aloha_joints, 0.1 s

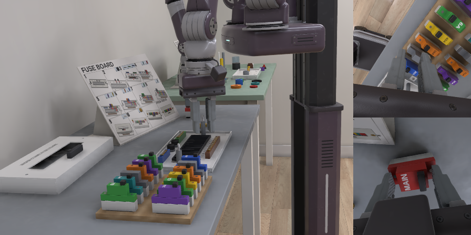R joints 36 46 41 109 0 -16 -19, 251 -328 64, 0 0 -100, -31 -95 0, 62. L joints 56 37 31 90 1 22 -138, 283 510 169, 0 0 -100, 99 14 0, 23. Torso joints 850. Base. Camera 378 1518 427, -3 -97 -22, -100 5 -6
[0.969, 0.639, 0.536, 1.577, 0.015, 0.389, -2.413, 0.25, 0.633, 0.803, 0.714, 1.897, 0.007, -0.272, -0.329, 0.66, 0.850, 0.000, 0.000, 0.000]

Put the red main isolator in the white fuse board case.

[0.969, 0.639, 0.536, 1.577, 0.015, 0.389, -2.413, 0.25, 0.634, 0.818, 0.716, 1.883, 0.007, -0.279, -0.328, 0.66, 0.850, 0.000, 0.000, 0.000]
